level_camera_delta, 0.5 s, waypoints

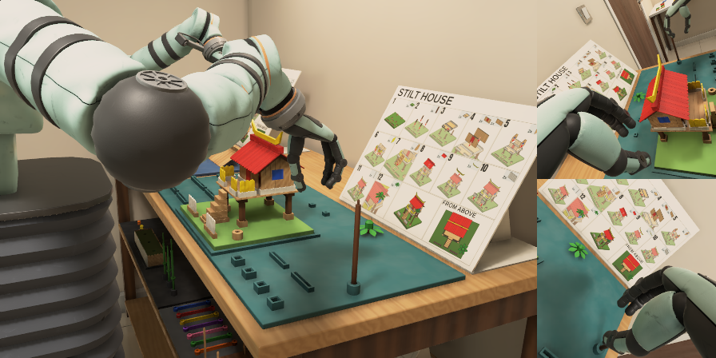R 70 217 729, 5 100 3, 91 -6 42, 30, tips 12 18 104, 18 61 106, 3 61 106. L -87 147 1144, -5 95 -31, -88 10 46, 30, tips 12 -18 105, 18 -61 105, 4 -60 106. Base. Camera 388, 0 28 96, 100 0 0

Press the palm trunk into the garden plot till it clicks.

R552498463500502501515t501492500i500507500m500508500 L500500500500500500501t500499500i500500500m500500500 B500500500
